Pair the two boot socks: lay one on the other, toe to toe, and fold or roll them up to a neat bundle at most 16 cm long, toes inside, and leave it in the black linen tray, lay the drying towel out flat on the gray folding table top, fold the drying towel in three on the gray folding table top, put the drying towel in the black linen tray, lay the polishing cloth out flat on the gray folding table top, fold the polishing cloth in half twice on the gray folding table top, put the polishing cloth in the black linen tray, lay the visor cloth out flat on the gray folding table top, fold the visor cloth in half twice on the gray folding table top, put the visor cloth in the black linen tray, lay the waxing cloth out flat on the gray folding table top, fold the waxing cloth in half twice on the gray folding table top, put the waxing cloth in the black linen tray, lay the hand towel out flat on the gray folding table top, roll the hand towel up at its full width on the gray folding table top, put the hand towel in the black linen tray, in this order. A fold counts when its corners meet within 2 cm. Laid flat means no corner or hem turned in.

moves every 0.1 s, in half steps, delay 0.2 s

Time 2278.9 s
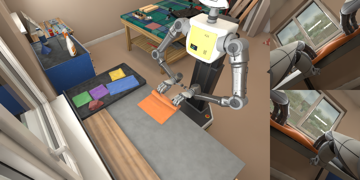C547 R541767490436563456449422463040t514522634i525578635m507579635r489580631e543732596 L568765457437561452549579537040t514478634i525422635m507421635r489421631e669731428

R498492499i500494500m500495500r500496500 L497494498t500497500i500506500m500505500r500505500
R498492499t500503501m500495500r500496500 L498494499t501497500i500505500m500505500r500505500e493496493
R500492500501500498500t500503500i500495500m500495500r500496500 L500492500501500498500t501497500i500506500m500505500r500505500
R500492500502500497500t501504500i500494500m500495500r500496500 L502492501502500497500t501496500i500506500m500505500r500505500
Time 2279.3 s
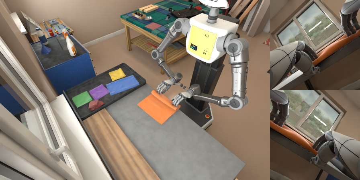C547 R540766489436562455450422463030t515526634i525573635m507572635r489574631e543732595 L567763456437560451548580536029t515473634i525428636m507427635r489427631e668731428

R502490501502500497500t501505500i500494500m500495500r500496500 L502492501503500495500i500506500m500505500r500505500
R503490502502500497500i500494500m500495500r500496500 L503492502503500495500t501496501i500507500m500505500r500506500
R503490502505500493500t501504500i500494500m500495500r500496500 L503490502503500495500t501496500i500507499m500506499r500506500
R502490501506500492500t501504500i500494500m500495500r500496500 L503488502505500493500t501495500i500508499m500506499r500506500
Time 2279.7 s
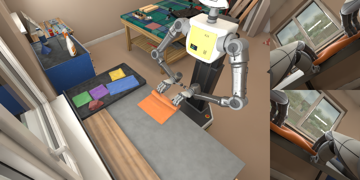C547 R540764489437564456449423462019t515530634i525566636m507566635r489569631e542731596 L567762456438562452550578538020t515470634i525434636m507432636r489432632e668730426

R502490501505500493500t501504500i500494500m500495500r500496500 L500490500506500492500t501494500i500508499m500506500r500506499
R502492501505500493500t501504500i500493499m500495500r500496500 L500492500505500493500t501494500m500505500r500506499
R502494501503500495500t501504500i500493499m500495500r500496500 L500494500503500495500t501492500i499508499m500506500r500506500
R502496501502500497500t501505500i499494499m500495500r500496500 L502496501502500497500t501497499i499504499m500507499r500505500
